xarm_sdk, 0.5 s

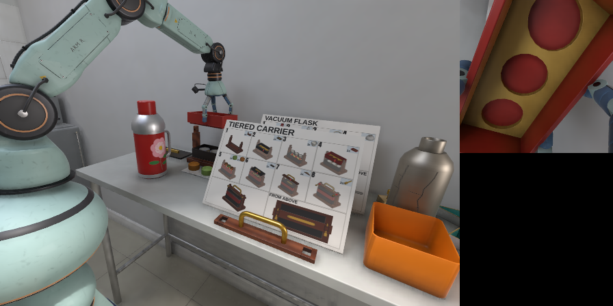R 537 -283 1097, 8 -5 -100, 91 -40 10, 104, tips 0 -77 145, 40 35 149, -36 35 147. Base. Camera -342 -585 1238, 91 25 -32, 27 -96 3
arm.set_servo_cartesian([536.5, -283.0, 1097.0, 174.3, 0.8, 66.3])
arm.set_gripper_position(622)
arm.move_thumb(0.0, -77.3, 145.1)
arm.move_index(39.5, 34.7, 148.7)
arm.move_middle(-35.8, 35.0, 146.7)
base.move(0.0, 0.0, 0.0)

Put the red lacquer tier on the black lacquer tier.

arm.set_servo_cartesian([588.5, -279.9, 1076.5, 173.5, 0.1, 76.0])
arm.set_gripper_position(535)
arm.move_thumb(-1.0, -48.5, 149.6)
arm.move_index(27.8, 16.5, 147.3)
arm.move_middle(-22.4, 13.1, 143.3)
base.move(0.1, 0.0, 0.0)
